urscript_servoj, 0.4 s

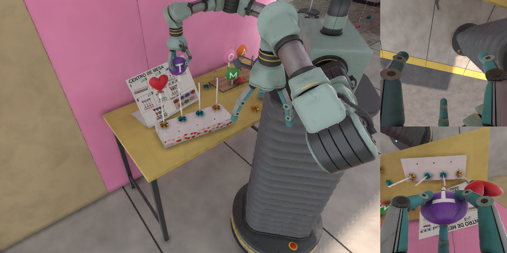R joints 106 22 -106 68 141 -103 72, 604 -150 398, 0 3 -100, 100 5 0, 50, tips 0 -32 146, 29 17 146, -29 17 147. L joints 143 74 -95 133 -105 147 -82, 242 340 544, 0 0 -100, 0 -100 0, 142, tips 0 82 147, 71 -41 147, -71 -41 147. Torso joints 493. Base. Camera 309 924 988, 17 -73 -66, -98 -19 -4
servoj([1.8442, 0.3926, -1.8475, 1.1952, 2.4534, -1.7954, 1.2618]) # right
rq_move(165) # right
set_thumb([0.000, -0.032, 0.146]) # right
set_index([0.029, 0.017, 0.146]) # right
set_middle([-0.029, 0.017, 0.147]) # right
servoj([2.4921, 1.2964, -1.6540, 2.3192, -1.8356, 2.5587, -1.4316]) # left
rq_move(0) # left
set_thumb([0.000, 0.082, 0.147]) # left
set_index([0.071, -0.041, 0.147]) # left
set_middle([-0.071, -0.041, 0.147]) # left
set_torso([0.493])
set_base([0.000, 0.000, 0.0000])

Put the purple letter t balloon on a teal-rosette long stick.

servoj([1.7768, 0.3829, -1.8424, 1.1730, 2.3845, -1.7416, 1.2290]) # right
rq_move(192) # right
set_thumb([0.000, -0.030, 0.146]) # right
set_index([0.025, 0.016, 0.145]) # right
set_middle([-0.024, 0.015, 0.146]) # right
